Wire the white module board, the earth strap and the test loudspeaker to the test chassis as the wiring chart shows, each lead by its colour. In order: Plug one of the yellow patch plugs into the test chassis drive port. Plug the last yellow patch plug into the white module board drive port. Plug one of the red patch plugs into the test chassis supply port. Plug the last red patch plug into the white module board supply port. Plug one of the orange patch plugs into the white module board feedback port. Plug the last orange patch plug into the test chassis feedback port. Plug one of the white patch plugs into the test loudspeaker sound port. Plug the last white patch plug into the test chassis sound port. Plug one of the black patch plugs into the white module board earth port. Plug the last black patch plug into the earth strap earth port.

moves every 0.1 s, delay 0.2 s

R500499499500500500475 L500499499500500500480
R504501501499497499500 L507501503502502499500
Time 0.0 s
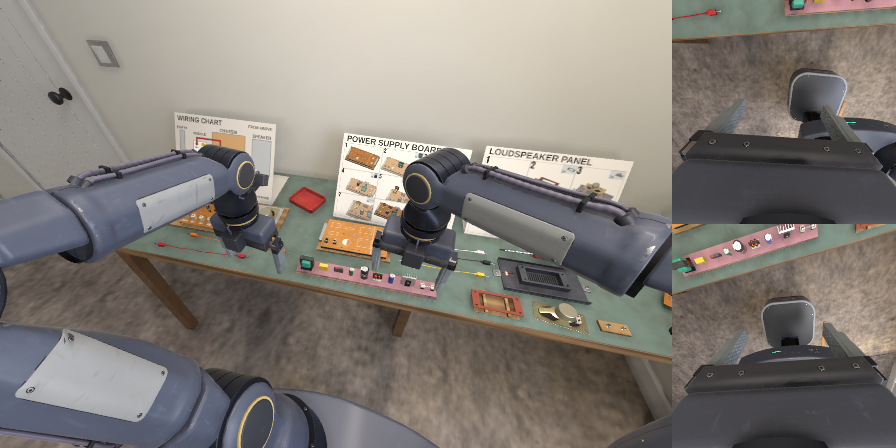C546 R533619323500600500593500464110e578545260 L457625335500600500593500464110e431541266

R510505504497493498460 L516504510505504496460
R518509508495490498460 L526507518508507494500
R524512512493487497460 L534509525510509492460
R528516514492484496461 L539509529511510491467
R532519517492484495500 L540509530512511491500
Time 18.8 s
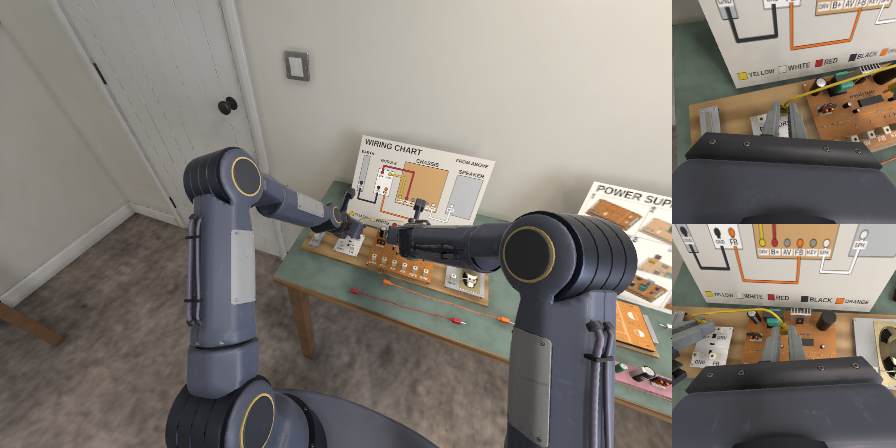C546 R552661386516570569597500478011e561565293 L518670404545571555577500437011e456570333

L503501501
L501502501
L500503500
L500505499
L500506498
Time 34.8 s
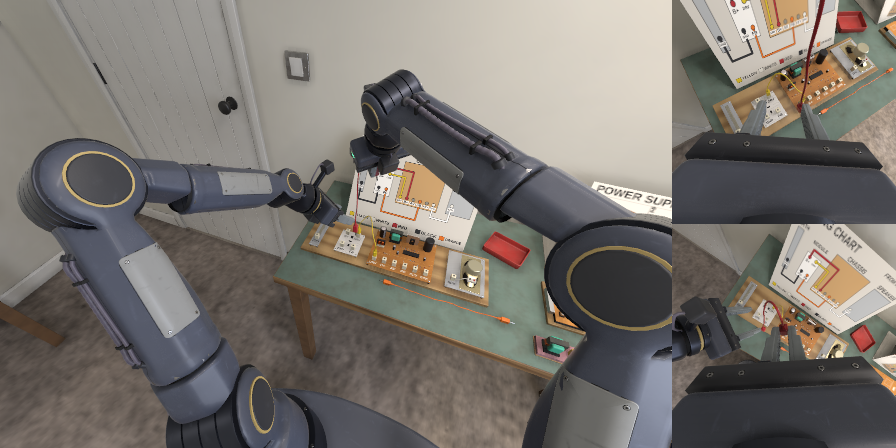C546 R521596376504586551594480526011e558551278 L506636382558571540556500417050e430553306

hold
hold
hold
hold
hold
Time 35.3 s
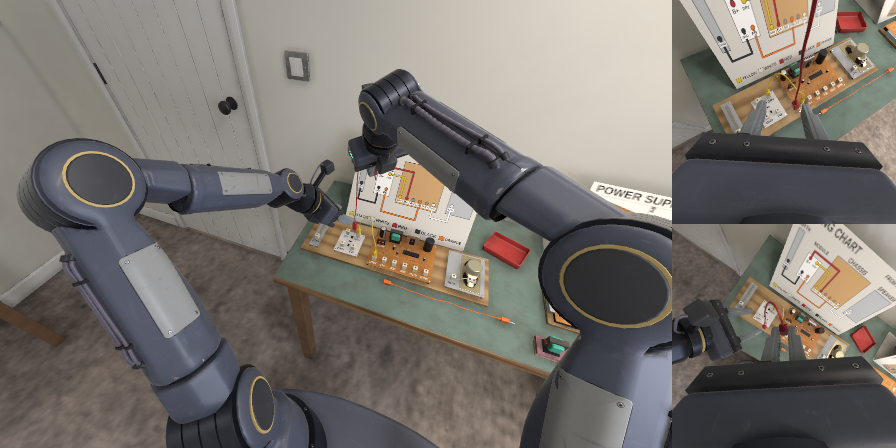C546 R521595376504586551594480526011e558551278 L506636382558571540556500417050e430553306

hold
hold
hold
hold
hold
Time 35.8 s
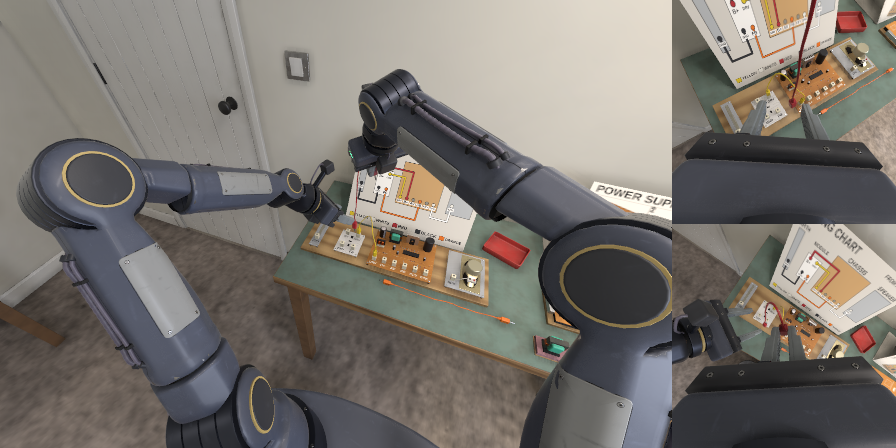C546 R521595376504586551594480526011e558551278 L506636382558571540556500417050e430553306

hold
hold
hold
hold
hold
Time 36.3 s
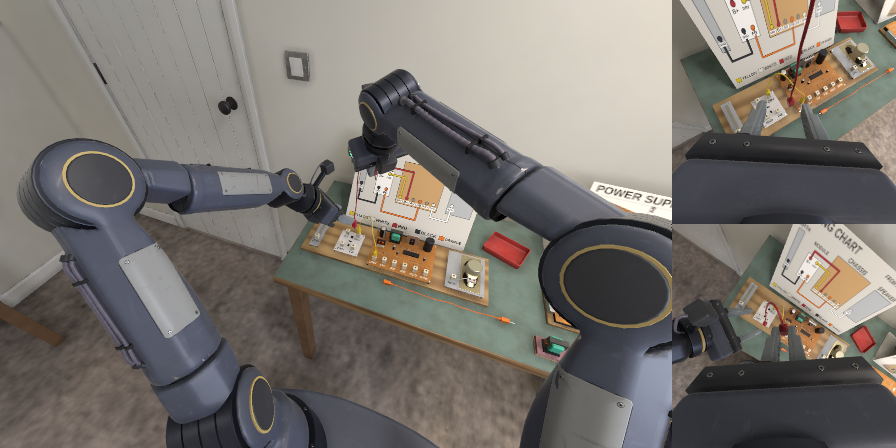C546 R521595376504586551594480526011e558551278 L506636382558571540556500417050e430553306

hold
hold
hold
hold
hold
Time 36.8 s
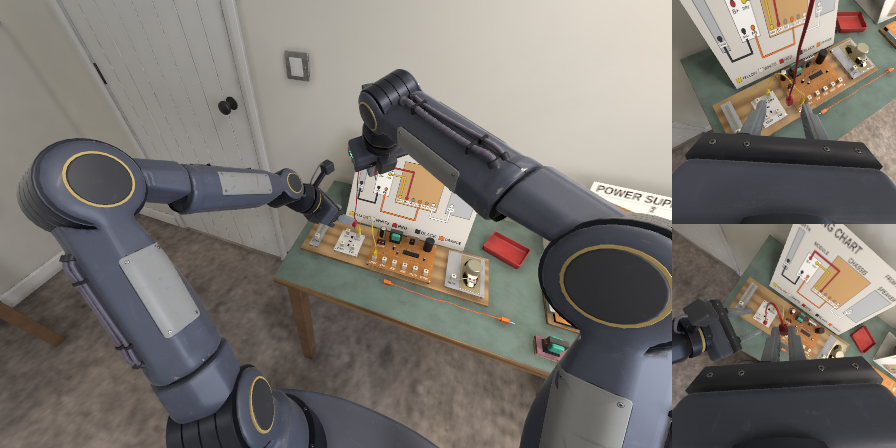C546 R521595376504586551594480526011e558551278 L506636382558571540556500417050e430553306

hold
hold
hold
hold
hold
hold
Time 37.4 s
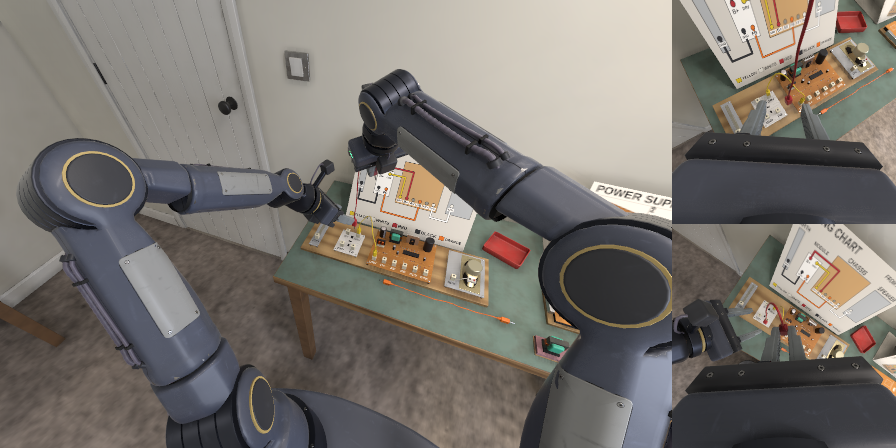C546 R521595376504586551594480526011e558551278 L506636382558571540556500417050e430553306

L506506498498500499503
L511513498497500497491
L513516501497500497500
L513516503498500498484
L511512504
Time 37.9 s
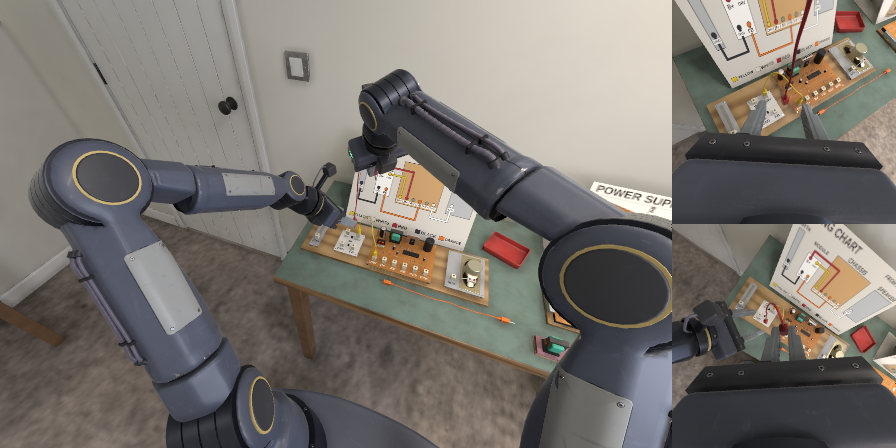C546 R521595376504586551594480526011e558551278 L508639382560571538556497417050e430555309

L509508503
hold
hold
L500499499
L501499499501500500466
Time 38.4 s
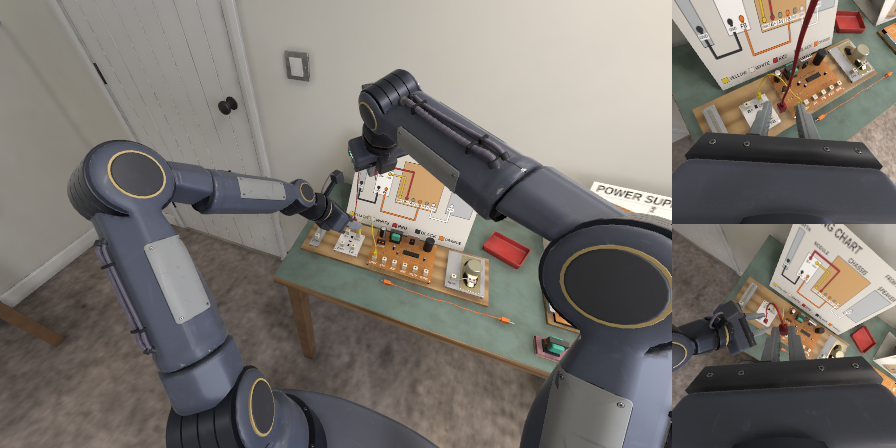C546 R521595376504586551594480526011e558551278 L513645384561570536556494417034e432559316

hold
hold
L500499499
hold
hold
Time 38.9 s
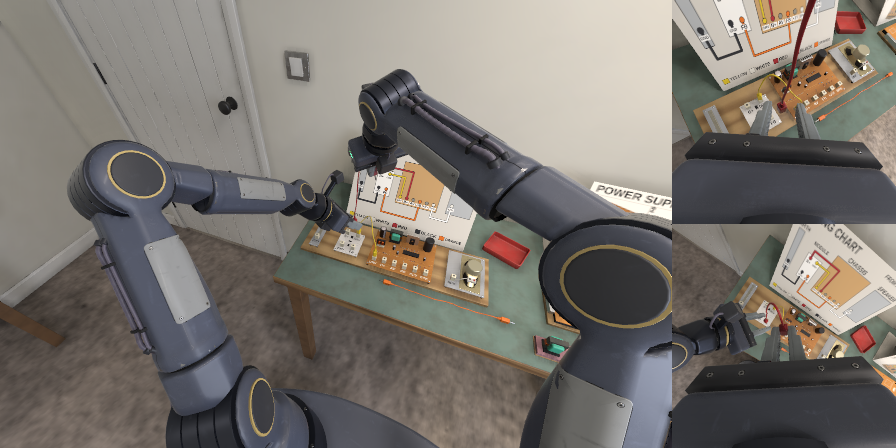C546 R521595376504586551594480526011e558551278 L513645384561570537556495417029e432559316

hold
hold
R503504500501501501500 L500501502500499500500
R506513502503501503500 L499503507
R511525506504502504500 L498505513501498501500
R515535508505502506500 L497507516501497501500
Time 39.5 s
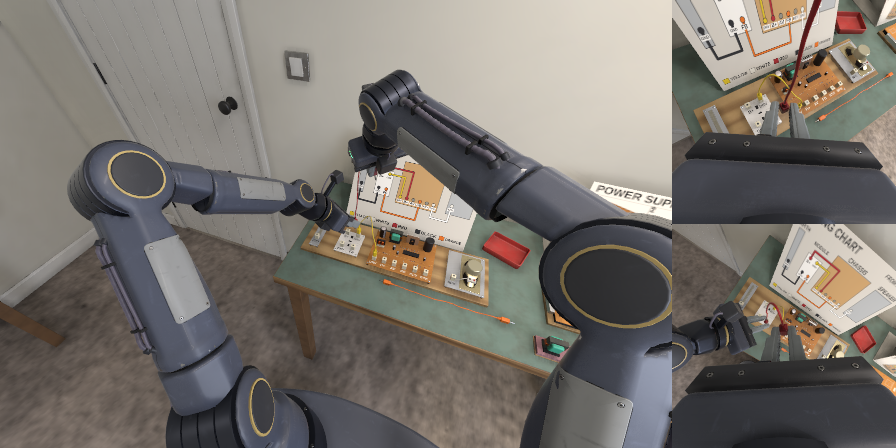C546 R522597377504585552595481525011e559551278 L513645385561570537556495418015e433560317

R518543510506503507500 L496510519501496501500
R520546512507503507500 L495512523501496502500
R520545512508503507500 L495514525502495502500
R521545510508503508500 L495516524502494501500
R521547509507505508500 L496518522502494501500
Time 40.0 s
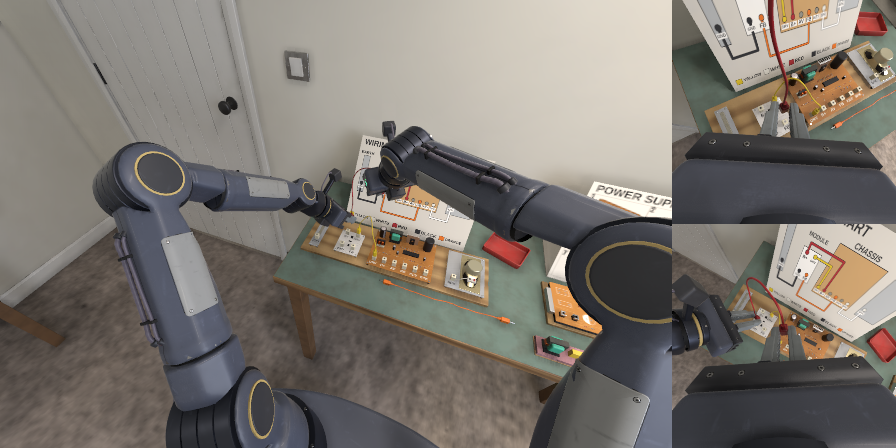C546 R529616382498580560597488519011e565552279 L511650395558571541561497421015e435563322

R518547510506506507500 L497519518501493501500
R515548509505509505500 L499520513501492501500
R511547506504514503500 L502521508501492501500
R507542503503517501500 L504520504501492500500
R505537502501518500500 L503516502500493500500
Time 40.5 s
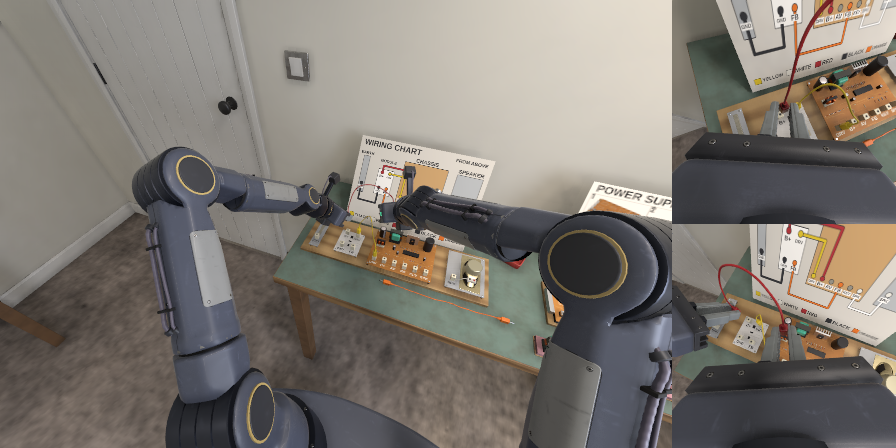C546 R540645389497572570600500505011e555558286 L509662406550571550571500429015e443570331

R504527502501516500500 L502512500500495500500
R503519500501512500500 L503508499500497500500
R502510499500507499500 L502504499500498500500
R501504499500503499500 L502501499
hold
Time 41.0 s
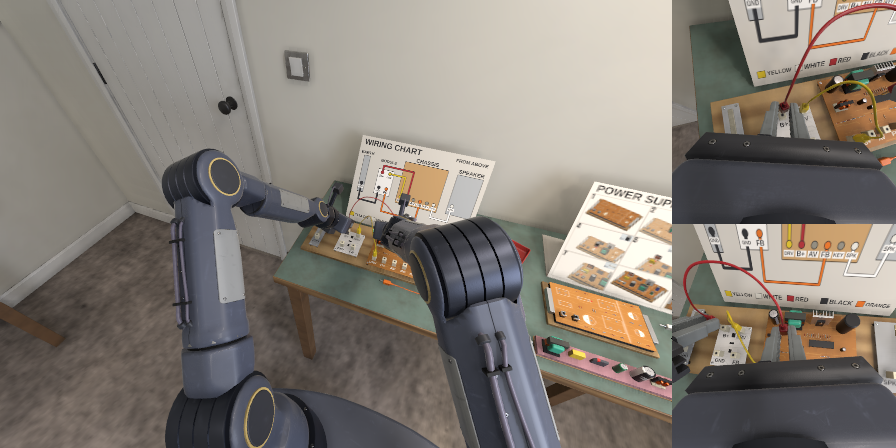C546 R542661390515571569598501478011e531567291 L510669408545571555577500437015e449572333

hold
hold
L499499498
L497500498
L497501498
L498502498
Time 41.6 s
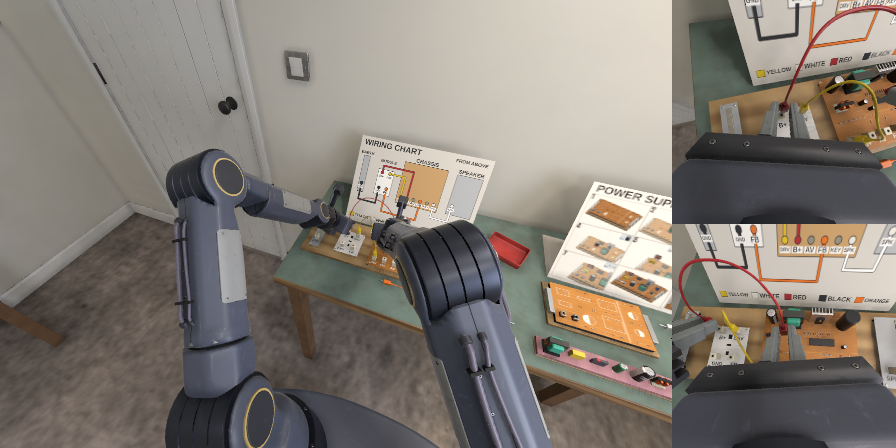C546 R542662390516570569597500477011e530568291 L510670408545571555578500437015e449572333

L499503498
L500505498
L501506499
L501507499
hold
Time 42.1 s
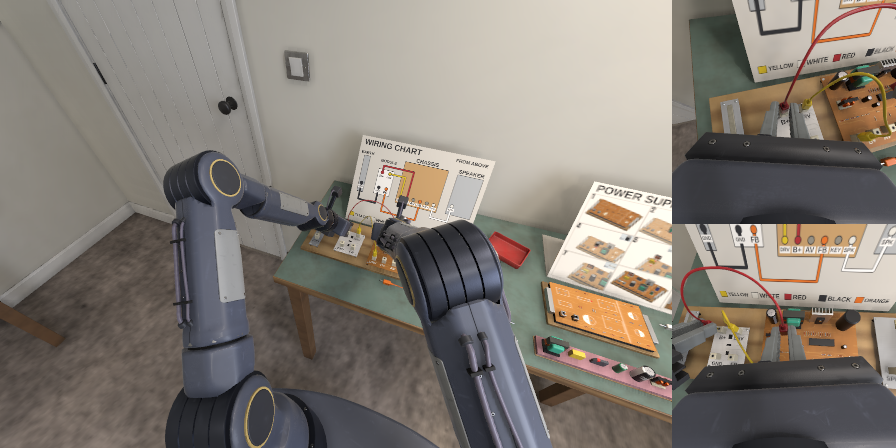C546 R542662390516570569597500477011e530568291 L509672407545570555578500437015e448573334

R501500499
hold
hold
L500505500
L500509501
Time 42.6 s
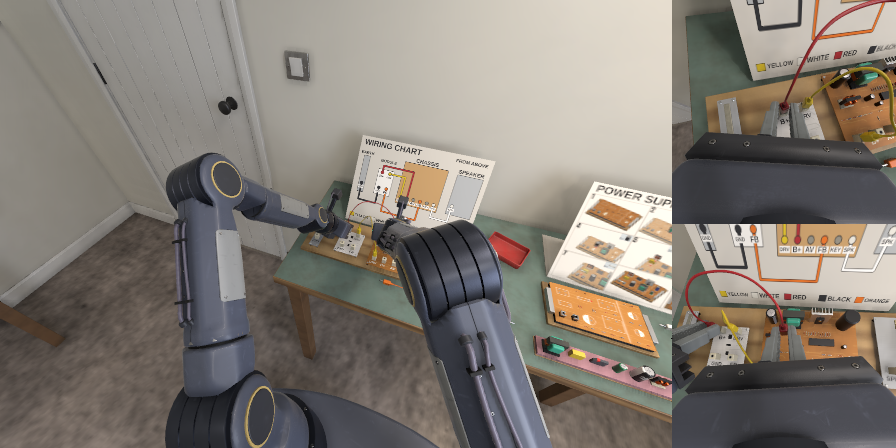C546 R542662390516570569597500477011e530568291 L509673407545570555578500437015e447575335

L500510501
L500510501
hold
hold
L499504499
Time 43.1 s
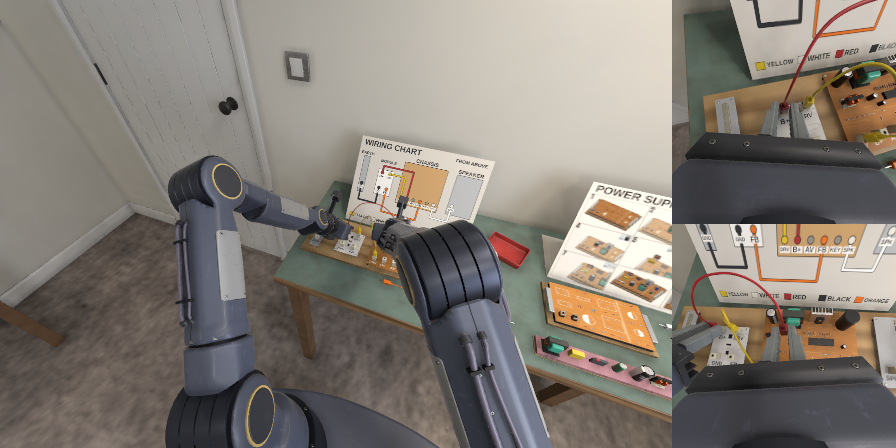C546 R542662390516570569597500477011e530568292 L510675408545570556578500437015e447577337

L497500498
hold
hold
L498499499500499501514
L498499499500499501509
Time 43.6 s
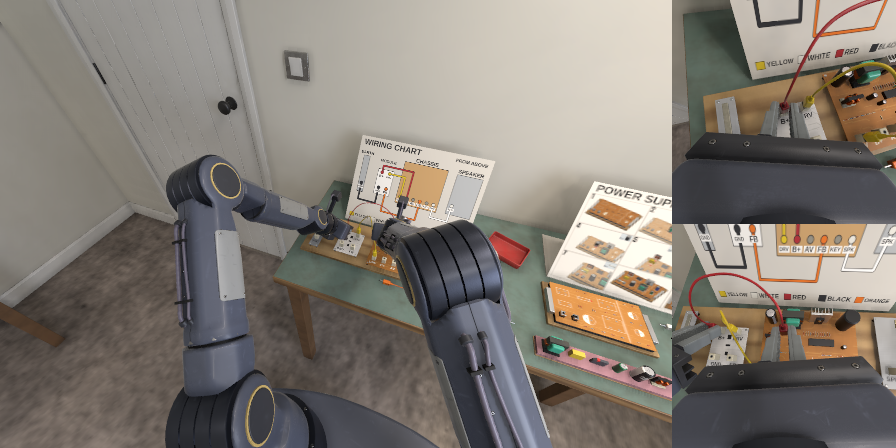C546 R542662390516570569597500477011e530568291 L509675407545570555577500437015e446576336

hold
hold
hold
hold
L500498498
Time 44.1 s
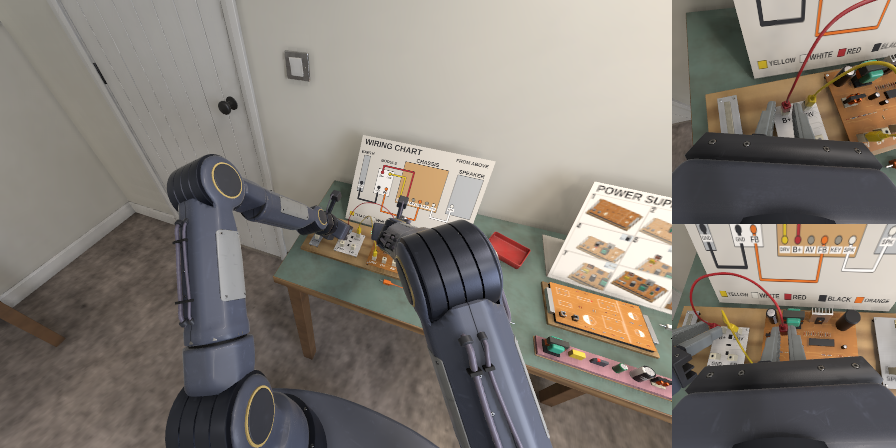C546 R542662390516570569597500477011e530568291 L509675407544570555578500437024e447576336

L496491493
R500499497 L491483487
R498501489500497500500 L487477481500497500500
R495503481500494500500 L487476476500494500500
R492504474500491500500 L489475469500491500500
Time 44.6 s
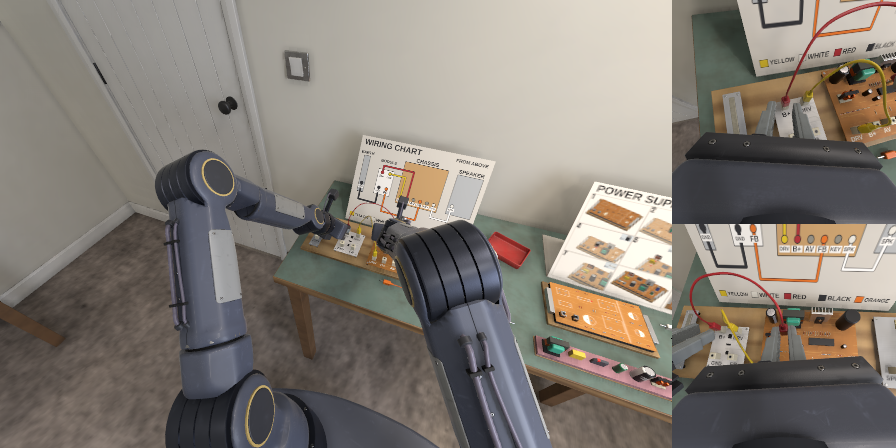C546 R542662388515571569598500479011e529567290 L505669402543571556579500439024e445569330

R490506471500490500500e475499486 L490477466500488500500e516466470
R492510476500491500500e474506490 L494482472500489500500e516474476
R496514484499494500500e477513497 L496489482500492501500e513484484
R499514493499497500500e484514502 L498495491e508492492
R500511499e492512504 L500498497500499500500
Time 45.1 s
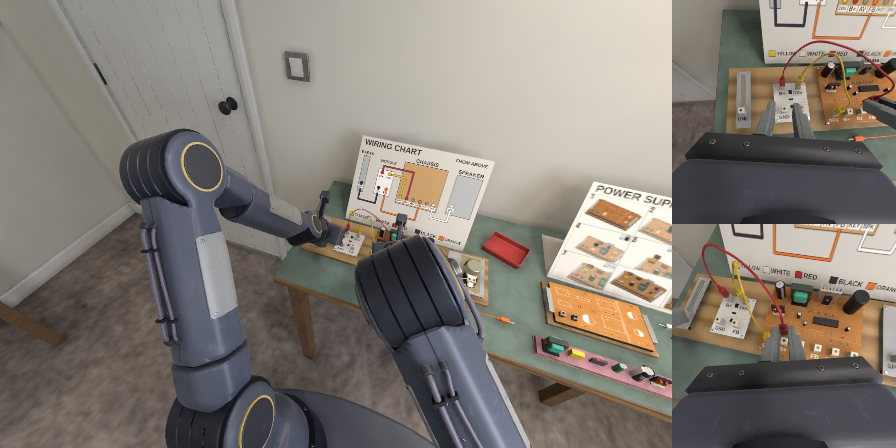C546 R538666377505571571600500493011e518568285 L501659389534570563588500453024e450556319

Re497507504 L501499499
R501501499
hold
hold
hold
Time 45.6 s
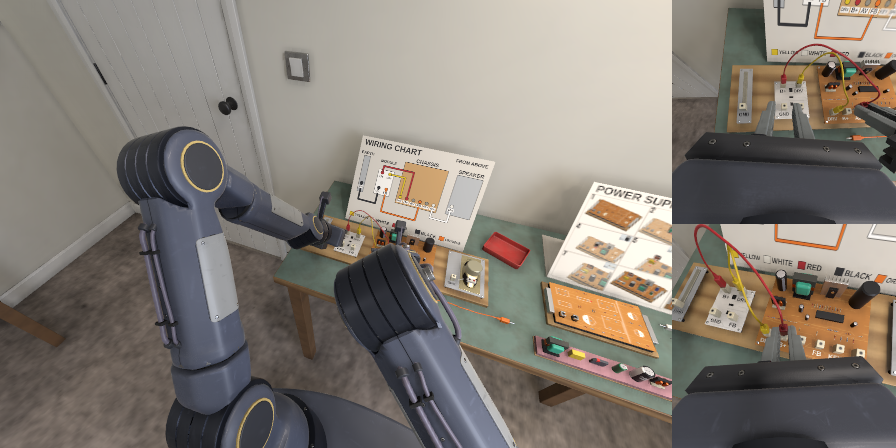C546 R538671376504571570600500495011e513572285 L500659388532570563589500455024e451554316

hold
L501499499
L502498499
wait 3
R500499500
R500500501
R500501501
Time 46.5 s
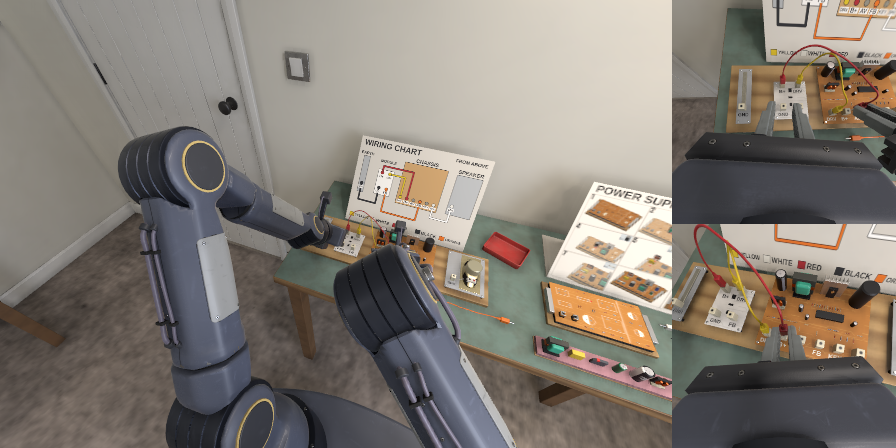C546 R538670376504571570600500495011e513572285 L501659388532570563589500454024e451553316

R500502500
R500504500
R500505499
R501506499
R501506499
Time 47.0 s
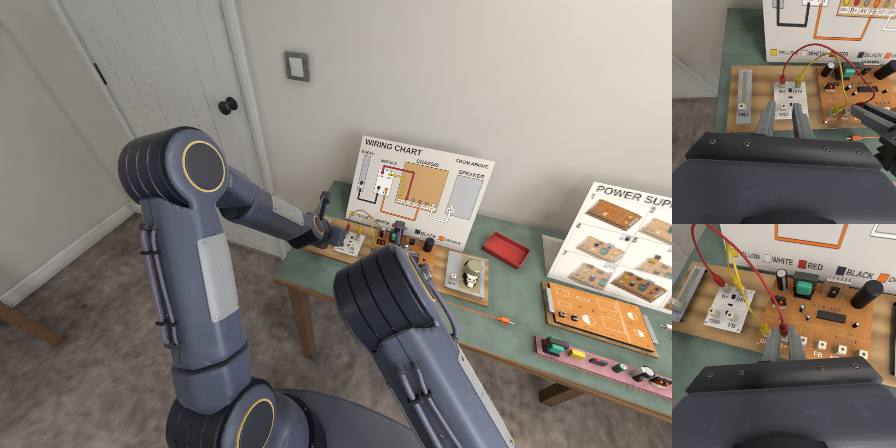C546 R537672377504571570600500495011e513574286 L501659388532570563589500455024e451553316

hold
R501505499
hold
hold
R502504501
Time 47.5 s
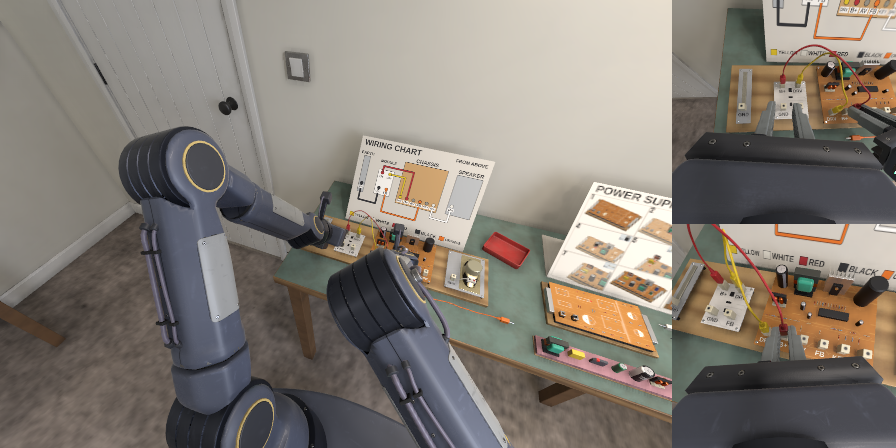C546 R537674377503571570600500495011e511576287 L501659388532570563589500455024e452554317

R503508501
R503509502
R503510503
hold
hold
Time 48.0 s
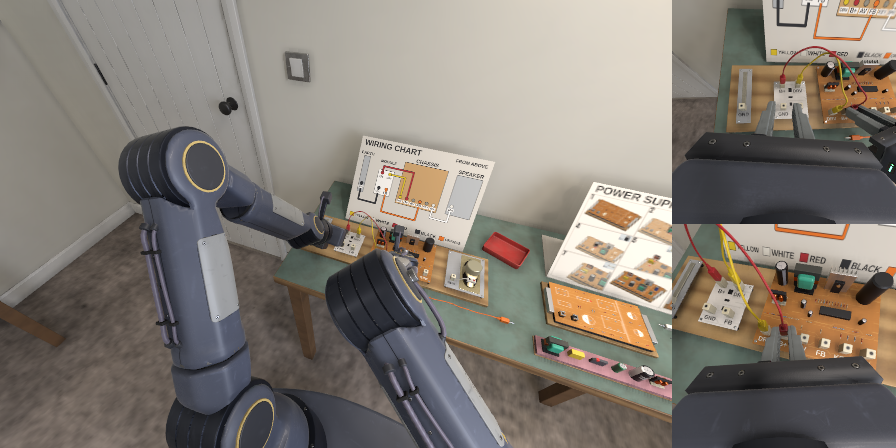C546 R537676378503571570600500495011e511578288 L501659388532570563589500455024e452554317

R502503501
R502500500
R502499499
hold
hold
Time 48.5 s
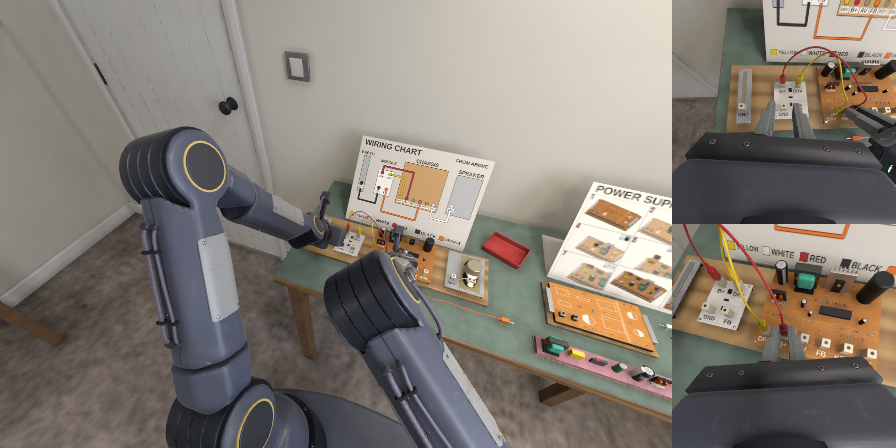C546 R537676377503571570600500495011e511577287 L501659388532570563589500455024e452554317

hold
R502499500501500500515
R502499500501500500509
hold
hold
hold
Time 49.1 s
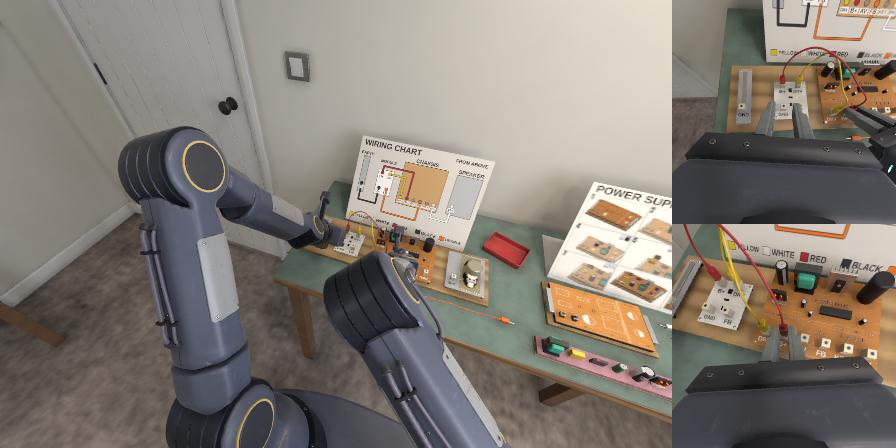C546 R537676377503571571600501496011e510578287 L501659388532570563589500455024e452553316

hold
R500498497
R500491490
R500482483
R503473480
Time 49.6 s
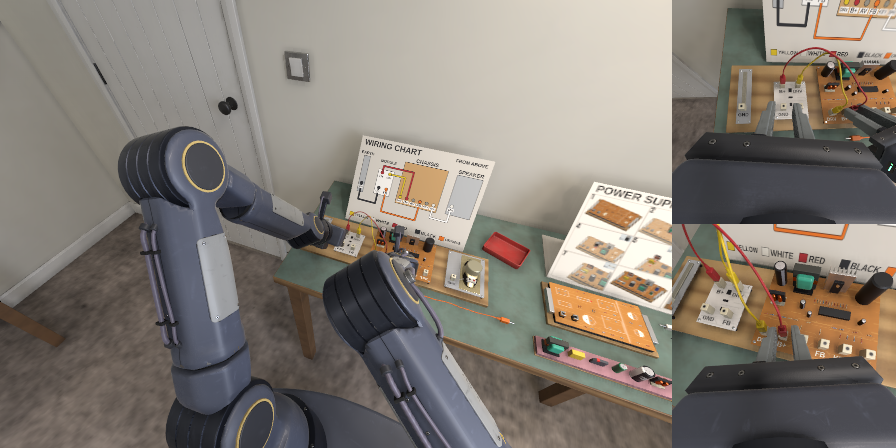C546 R538676377503571571600500495020e510578287 L501659388532570563589500454024e451553316

R507467480 L501499498500500501500
R511462485499499500500e529461481 L503498497498502504500
R514458490499498500500e543458481 L506496495497506508505
R516458492500497500500e557458481 L508494494496509510500
R517459491500496501510e574460480 L509493492494511511500
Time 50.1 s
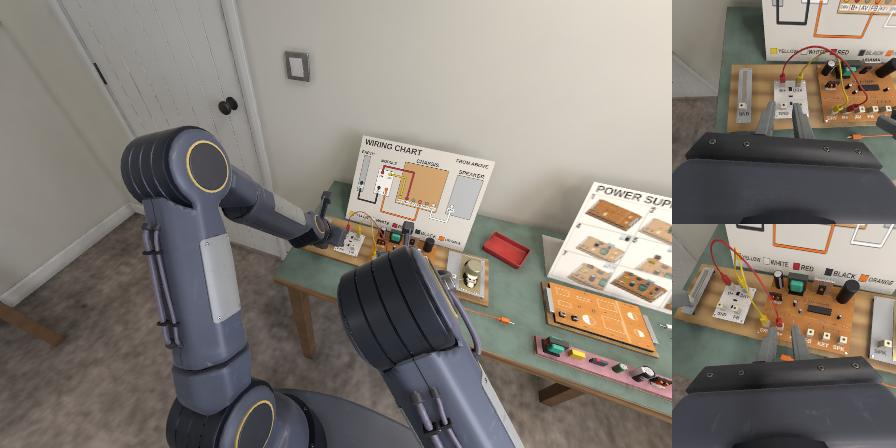C546 R540661368503571571600500496020e516562277 L501658388531572562588502453024e454552315

R516465492500497501500e585469482 L509492492494510509500
R516468495501497500500e588481484 L510492492494509508497
R516471495500497499520e577491483 L509494492494509507500
R522468491500497500500e571496477 L513494490493510508500
R527469486500495501515 L515495488492511510500
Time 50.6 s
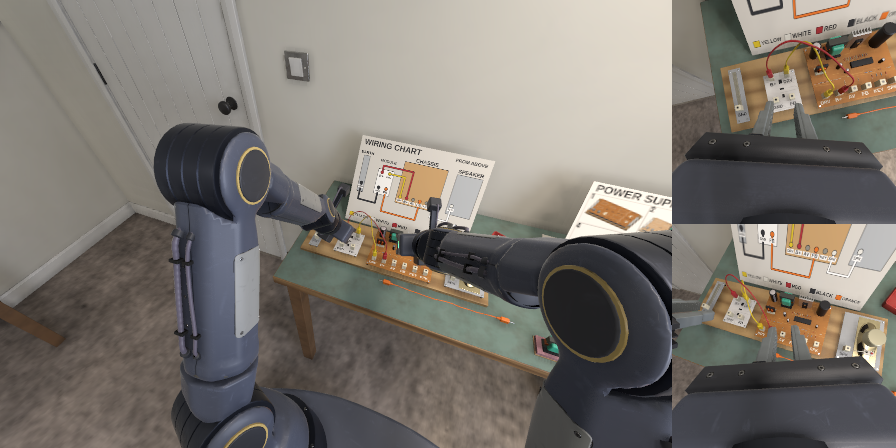C546 R549639365498571571600500502028e562544265 L506655384528584547576511436029e471547307

R533473487500495500500 L518496486491512510500
R536478488500495500500 L519499485490512511500
R538487487500495500500 L519501485490511511500
R541493485500496500500 L519502485491511511500
R544497484500496500500 L519503485491511511500
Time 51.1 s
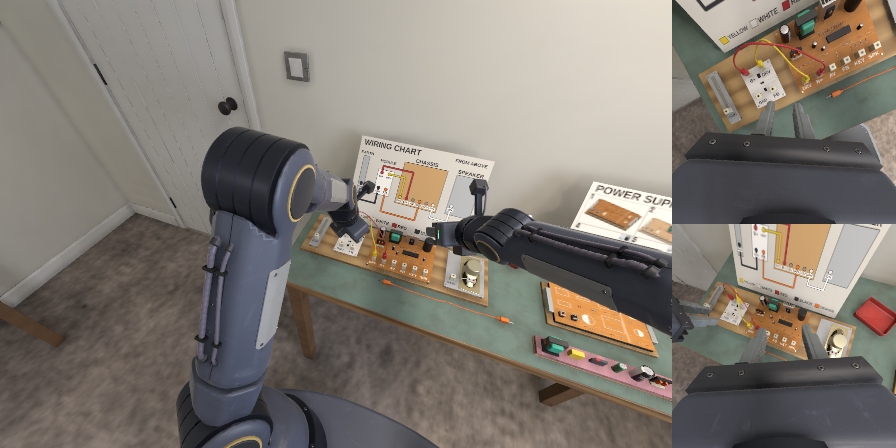C546 R564626359493571570600500509050e585545253 L514653378521593529560512421026e482548304

R544498484500495500500 L518504485492511512500
R544497483500495500500 L518506485492510513500
R543497481500496500500 L517507485493510513500
R540497483501496500500 L515508488494510513500
R537496485501496500500 L513510489494510513500
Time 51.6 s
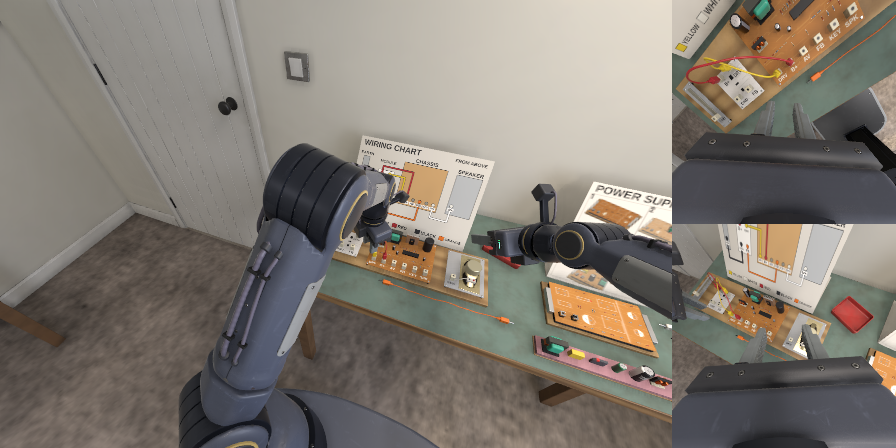C546 R587623351487571569598501517050e601550239 L524656370502599511541509409026e496554304

R529498488500496499500 L512513490495510514500
R519499492500497499500 L510514491496510514500e530525499
R509499496 L508515493497511514500
R502499498 L507516494498511514500
L506516495499511514500
